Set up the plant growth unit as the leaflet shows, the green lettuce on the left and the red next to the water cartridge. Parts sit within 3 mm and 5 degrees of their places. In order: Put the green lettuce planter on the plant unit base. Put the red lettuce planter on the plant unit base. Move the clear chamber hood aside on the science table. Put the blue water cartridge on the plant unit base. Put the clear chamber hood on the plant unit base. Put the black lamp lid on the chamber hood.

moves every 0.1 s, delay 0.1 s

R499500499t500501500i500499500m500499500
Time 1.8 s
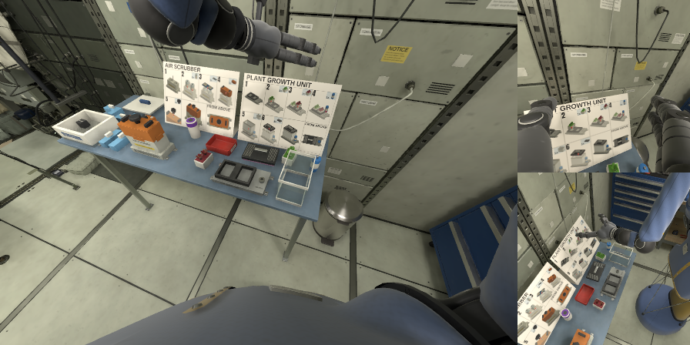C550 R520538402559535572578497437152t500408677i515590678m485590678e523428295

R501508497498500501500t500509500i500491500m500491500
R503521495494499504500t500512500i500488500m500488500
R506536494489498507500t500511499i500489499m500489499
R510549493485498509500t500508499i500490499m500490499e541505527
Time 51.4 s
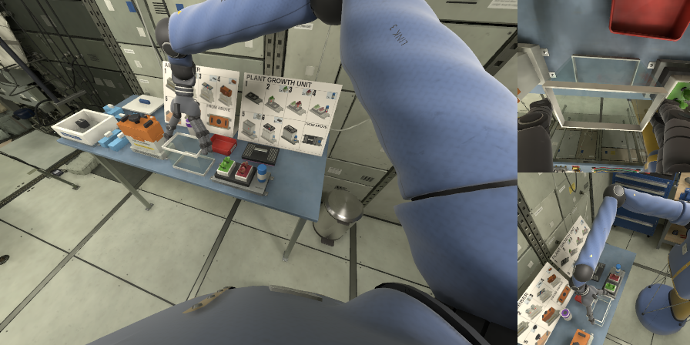C550 R429613384486591460595500468152t500407676i515593677m485590678e539504369

Ri500499500
Rt500506502i500494502m500499501
Rt500514505i500489504m500495503
Rt500521507i500486505m500488505
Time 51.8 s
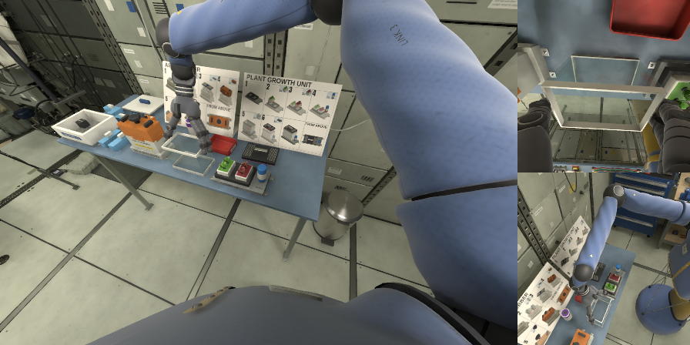C550 R429613384486591460595500468152t500407676i515592677m485587678e540504369

Rt500520507i500484506m500484505
Rt500520506i500484505m500484504
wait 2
R500488499
R501473499
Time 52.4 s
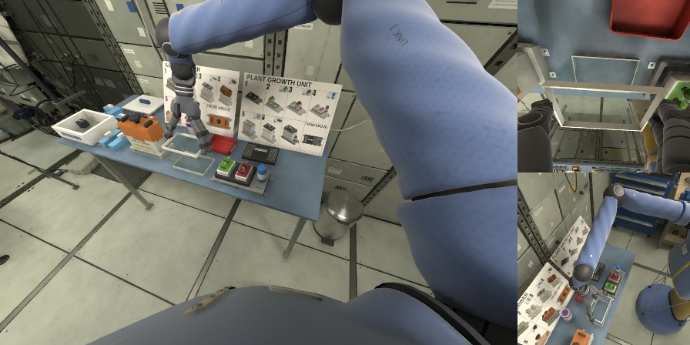C550 R429612384486591460595500468152t500410677i515589678m485585679e540504369

R505460497
R512455494
R527462488
R542473483
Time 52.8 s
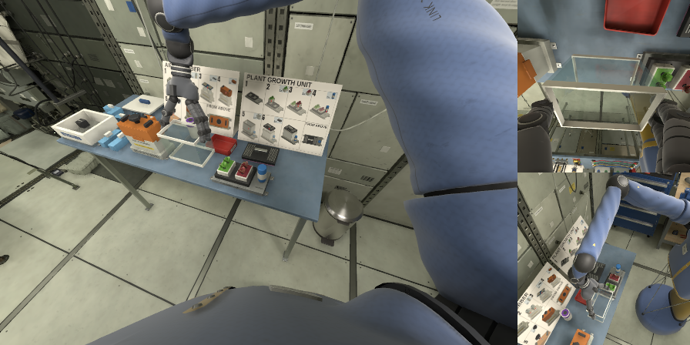C550 R434594382486591461595501468152t500410677i515589678m485585679e544494365

R552482481
R556485479e556486492
R556488477499500499500e555487489
R554490478e553490488
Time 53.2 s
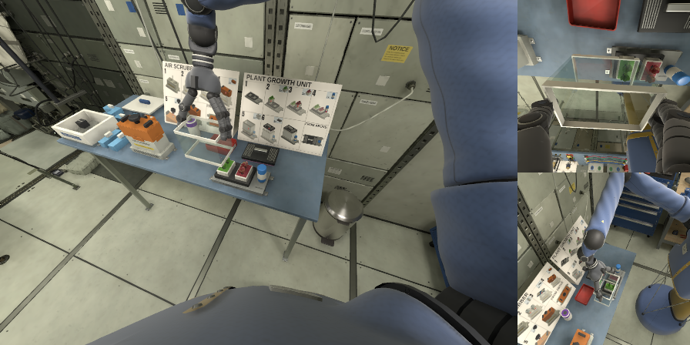C550 R457586373485591461594501467152t500410677i515589678m485585679e568487362

R548501481
R538513484
R522524490
R509531496
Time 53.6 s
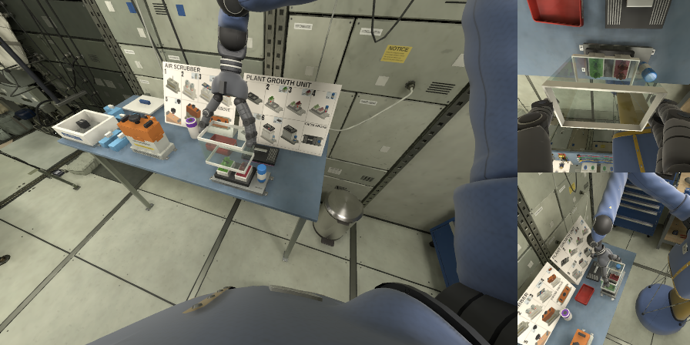C550 R476588366485591461594501467152t500410677i515589678m485586679e590487359

R502531498
R500525499
R499513498
Ri500487505m500483505
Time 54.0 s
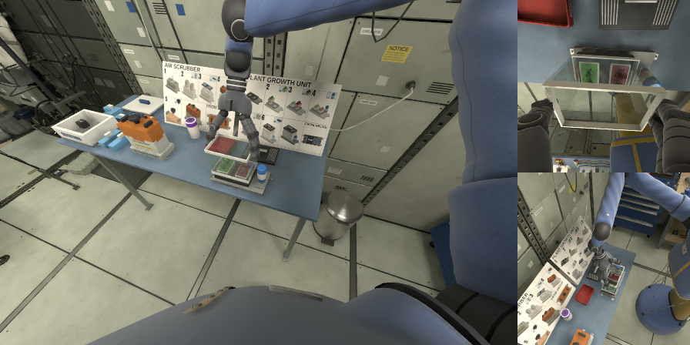C550 R478600365486591460595500467152t500410677i515589678m485586679e592494362

R499500499
hold
hold
hold
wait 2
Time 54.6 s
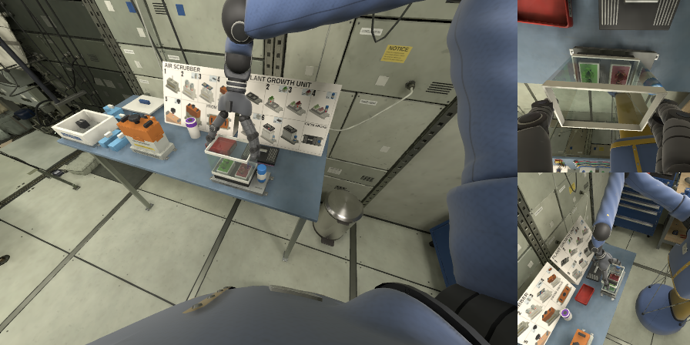C550 R477601366486591460595500467152t500411677i515590678m485586679e591495362

hold
R499501499
R500502499
R500503500
R499504500
R499505499
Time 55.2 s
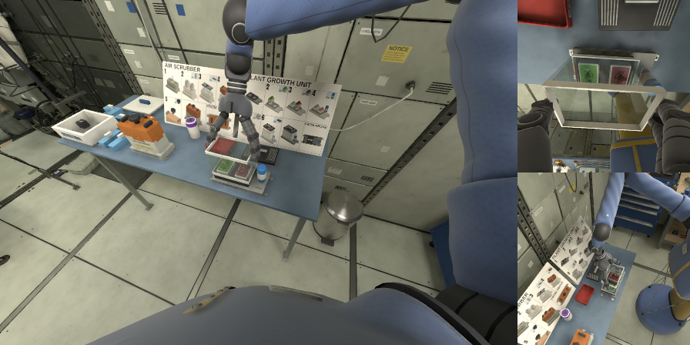C550 R478602366486591460595500467152t500411677i515590678m485586679e592495363

R499505498
R499505499
R499505499
R499505499
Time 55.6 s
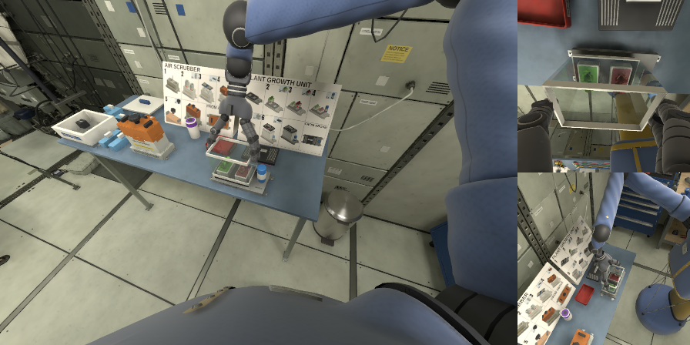C550 R478604366486591460595500467152t500411677i515590678m485586679e591497363

R499505499
R499505499
R499505499e499499500
R499505499t500518506i500485505
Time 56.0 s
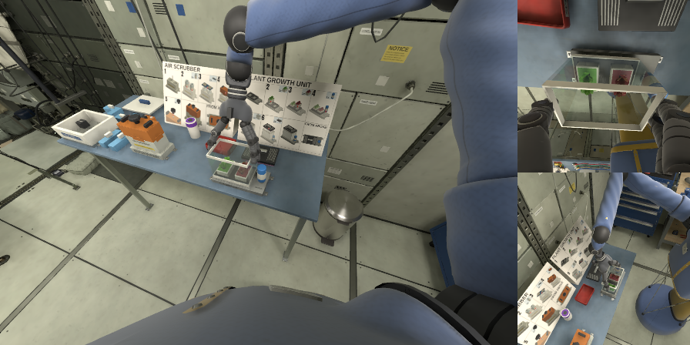C550 R477606366486591460595500467152t500411677i515590678m485586679e591498364

R499504499
R499503499
R500502499
hold
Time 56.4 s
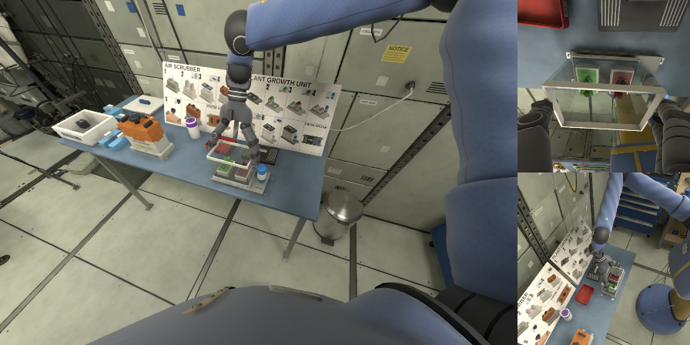C550 R477608366486591460595500467152t500410677i515589678m485585679e591498364

hold
R499503499t500514504i500490503m500488503
Rt500505501i500497501m500496501
Rt500499500i500501500m500501500
Rt500498500i500502500m500502501
Rt500497499i500502499m500503500
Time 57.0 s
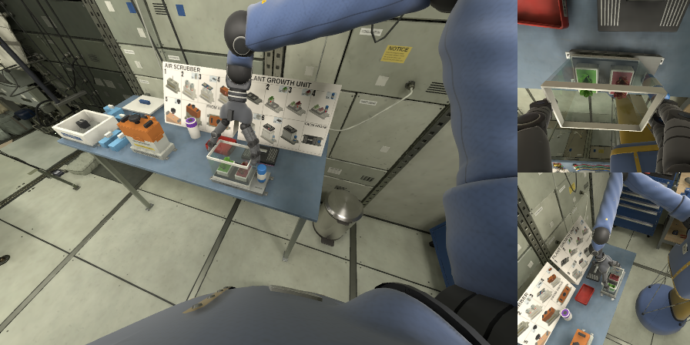C550 R478608366486591460595500468152t500409676i515590678m485586679e591498364

Rt500497499i500503499m500503499
Rt500495497i500505497m500507496
Rt500495497i500505497m500507496
Ri500503498
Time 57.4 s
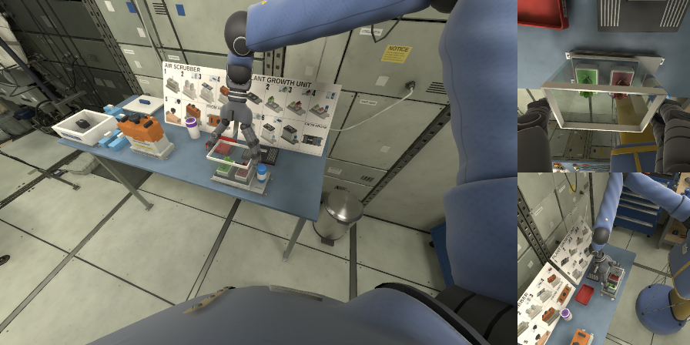C550 R478608366486591460595500467152t500404674i515595676m485591678e591499364

Rt500499500i500501500
Rt500501500
R500496500t500499499i500501499m500503498
R501486503501499500500
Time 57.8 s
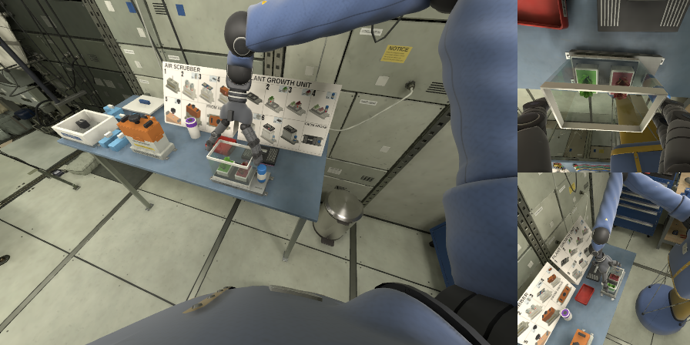C550 R478608366486591460595500467152t500401673i515598674m485596675e591499364

R505478510503499499500
R513476521504499498500
R520485529504499498500
R526506533505499498500
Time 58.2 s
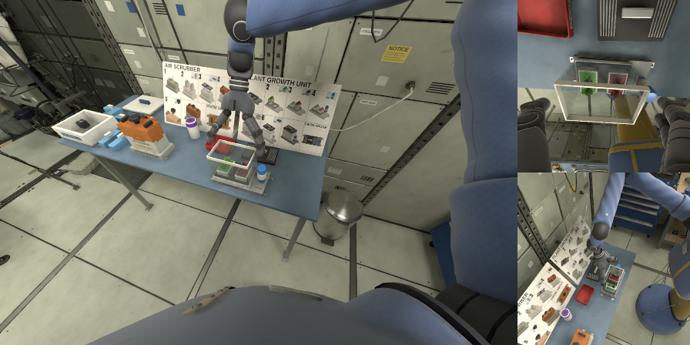C550 R481600371488592463595500469152t500400672i515599673m485599673e592492361

R529525535505499498500
R529535534505498498500e501506502
R527537532505498497500
R524535529505499497500
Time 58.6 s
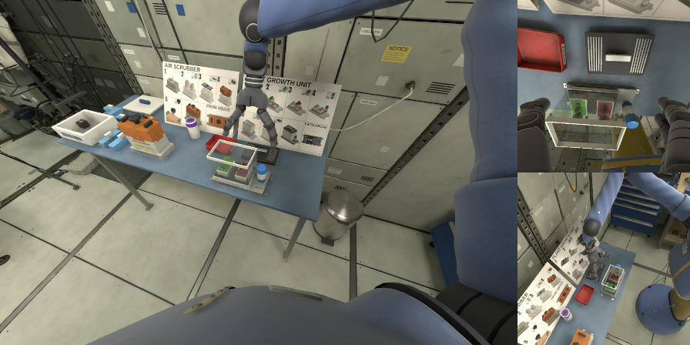C550 R493608387490595469596500471152t500399671i515599673m485599673e594491360

R520532524505499498500
R514528514504500499500
R507520505503500499500
R502511501
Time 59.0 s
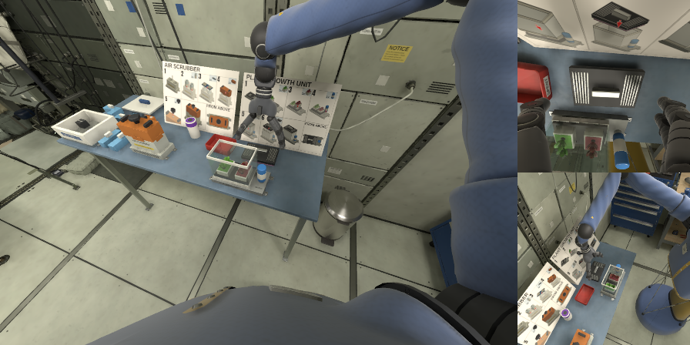C550 R503621398493596474596499472152t500399671i515599673m485599673e595497362

hold
hold
hold
hold
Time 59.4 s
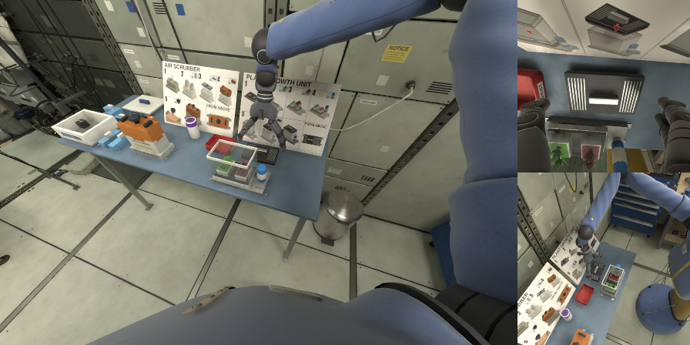C550 R503624398494597475596499472152t500399671i515599673m485599673e595498363

hold
hold
R499512497t500506504i500496503m500496503
R499524495
R499527495t500506503i500495503m500495503
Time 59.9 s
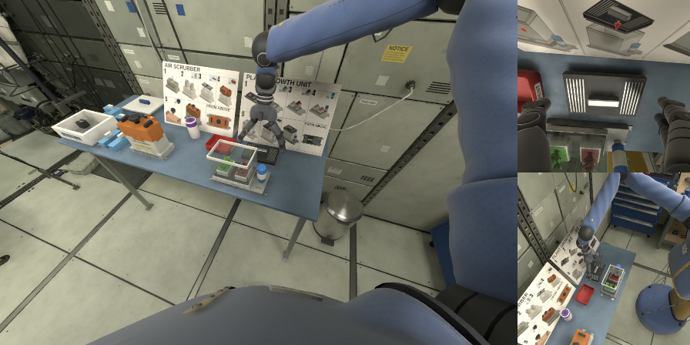C550 R503628398494597475596499472152t500402673i515597674m485598674e595499364

R498522496t500504502i500493503m500493503
R498513497i500493502m500493502
Rm500495502
Rt500503501i500494501m500495501
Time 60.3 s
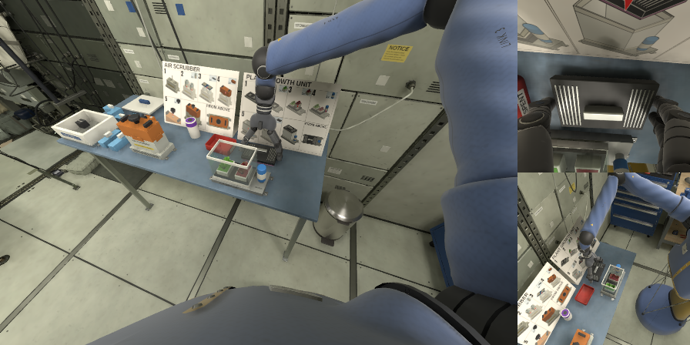C550 R503635397494597475596499472152t500407676i515589678m485590678e594505366

Rt500503500i500494500m500494500
Rt500504500i500499500m500495500
Rt500501500i500499500m500501500
Rt500509504i500493502m500495502
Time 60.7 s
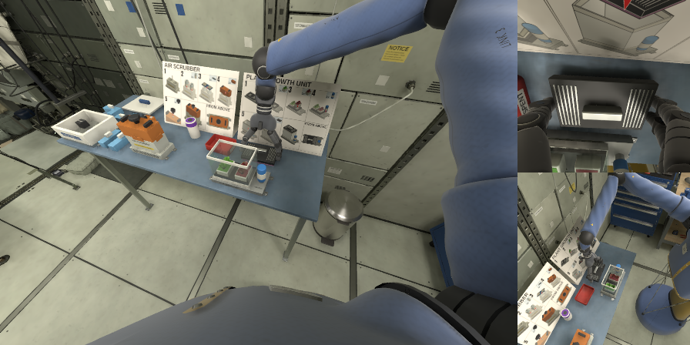C550 R503635397494597475596499472152t500409676i515586678m485585678e594505366

Rt500518506i500485504m500486504
Rt500525507i500480505m500481505
hold
Rt500525506i500481504m500481504
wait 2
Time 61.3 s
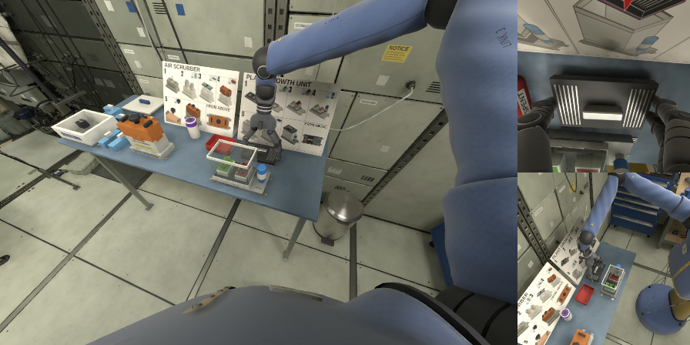C550 R503635397493597475596499472150t500412677i515584678m485584679e594505366

R500489499
R500476499e499483494
R499463499e499475491
R499456499e500474489
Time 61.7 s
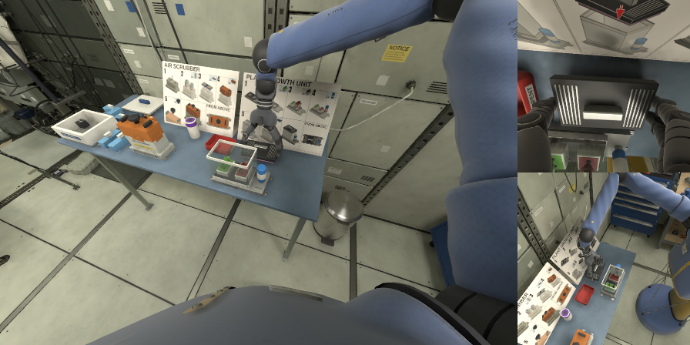C550 R503628396494597476596499472150t500412677i515584678m485584678e595502364

R499453500e501474488
R499454499500501500500e499474488
R496454496
R491456490
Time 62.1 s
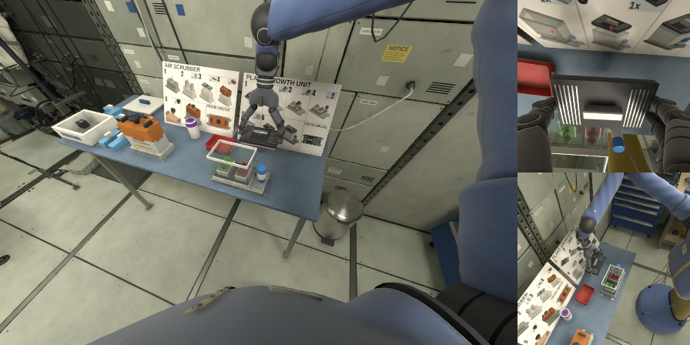C550 R503608396493597476596500471150t500412677i515584678m485584678e596490358

R482467478499501499500
R471479465
R466490459500501499500
R464496457500501500500e489499503
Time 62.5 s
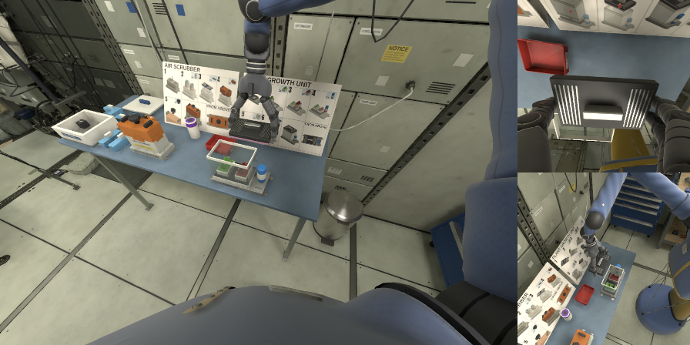C550 R494595385493597476595499470150t500412677i515584678m485584678e595482355

R466499458499501500500e488501504
R470499462e488503505
R477505472499501501500e491506506
R486509484
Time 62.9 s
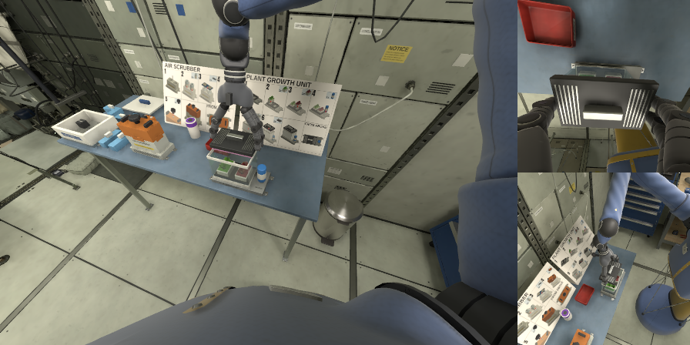C550 R480594368494597476595499468150t500412677i515584678m485584678e589482357

R494507493
R498503497
hold
hold
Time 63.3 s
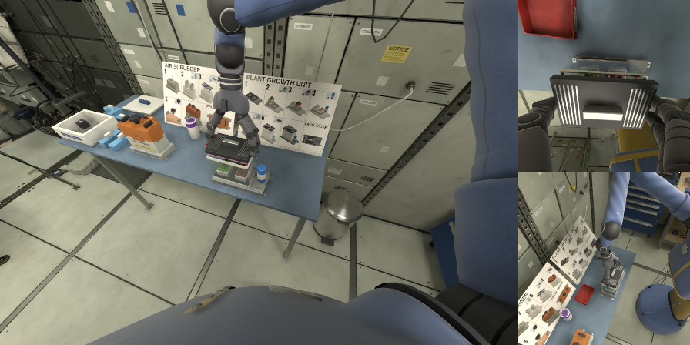C550 R478597365493597476595499468150t500412677i515584678m485584678e587484358

hold
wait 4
R499501499
R499503499
R499505499
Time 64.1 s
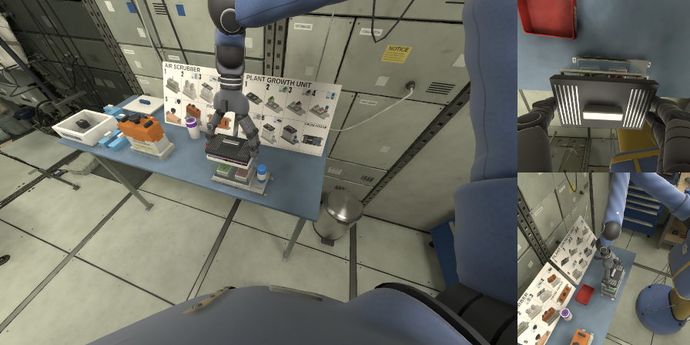C550 R478598365492597476595499468150t500412677i515584678m485584678e588485358

R499505499
R499505499
R499505499
R499505499
